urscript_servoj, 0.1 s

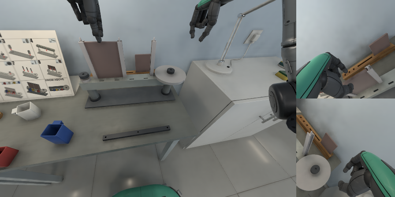R joints 94 41 -29 88 65 -104 6, 616 -255 294, 0 0 -100, 92 39 0, 12, tips 15 27 124, 16 66 125, 6 43 74, -10 40 66, -21 39 59. L joints 118 33 -68 93 66 -96 57, 614 93 295, 4 -2 -100, -100 -4 -4, 17, tips 15 -24 125, 15 -69 126, 6 -44 74, -10 -40 66, -21 -39 60. Torso joints 115. Base. Head -8 30. Camera 222 -12 401, 66 -12 -74, -13 -99 4
servoj([1.6345, 0.7157, -0.4996, 1.5408, 1.1374, -1.8069, 0.1108]) # right
rq_move(222) # right
set_thumb([0.015, 0.027, 0.124]) # right
set_index([0.016, 0.066, 0.125]) # right
set_middle([0.006, 0.043, 0.074]) # right
set_ring([-0.010, 0.040, 0.066]) # right
set_little([-0.021, 0.039, 0.059]) # right
servoj([2.0612, 0.5794, -1.1838, 1.6297, 1.1511, -1.6792, 0.9866]) # left
rq_move(210) # left
set_thumb([0.015, -0.024, 0.125]) # left
set_index([0.015, -0.069, 0.126]) # left
set_middle([0.006, -0.044, 0.074]) # left
set_ring([-0.010, -0.040, 0.066]) # left
set_little([-0.021, -0.039, 0.060]) # left
set_torso([0.115])
set_base([0.000, 0.000, 0.0000])
set_head([-0.1388, 0.5239])

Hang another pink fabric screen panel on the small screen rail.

servoj([1.6808, 0.6291, -0.5637, 1.4774, 1.0480, -1.7766, 0.1766]) # right
rq_move(209) # right
set_thumb([0.015, 0.024, 0.125]) # right
set_index([0.014, 0.070, 0.126]) # right
set_middle([0.006, 0.043, 0.075]) # right
set_ring([-0.010, 0.040, 0.067]) # right
servoj([2.0341, 0.6100, -1.1297, 1.6210, 1.2068, -1.6432, 0.9814]) # left
rq_move(211) # left
set_index([0.015, -0.068, 0.126]) # left
set_middle([0.006, -0.044, 0.075]) # left
set_little([-0.021, -0.039, 0.059]) # left
set_base([0.000, 0.000, -0.0001])
